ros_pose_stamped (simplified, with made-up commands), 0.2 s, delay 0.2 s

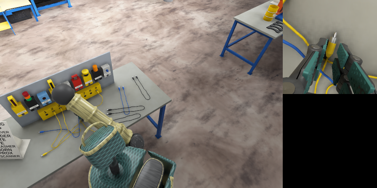R 638 -363 39, 0 0 -100, -98 20 0, 22. Base. Camera -204 239 1433, 27 -59 -76, -90 -43 1
pose: {position: {x: 0.6378, y: -0.3632, z: 0.0391}, orientation: {x: 0.632, y: -0.775, z: -0.002, w: 0.000}}
gripper: {position: 0.0217}
base: {forward: 0.0000, left: 0.0000, turn_left: 0.000}

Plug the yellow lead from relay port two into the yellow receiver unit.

pose: {position: {x: 0.6398, y: -0.3474, z: 0.0192}, orientation: {x: 0.632, y: -0.775, z: -0.001, w: 0.000}}
